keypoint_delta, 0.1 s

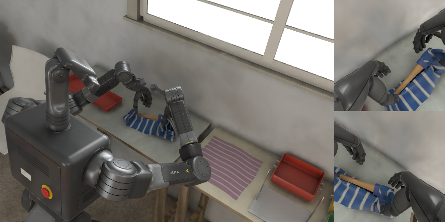R 67 912 1029, -25 97 -6, 49 18 85, 65, tips 15 7 124, 21 87 125, 4 87 125, -12 87 121, -28 89 109. L -55 913 1116, 2 96 -26, -66 -18 -73, 65, tips 15 -7 124, 21 -87 125, 4 -87 126, -13 -87 121, -28 -90 109. Base. Camera 1757, 4 64 77, 100 -7 0

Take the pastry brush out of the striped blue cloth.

R504474492510509516506497510t500501500i500500500m500500500r500500501l500500500 L493476501511510516507497510t500500500i500500500m500500500r500500501l500500500 B500500500
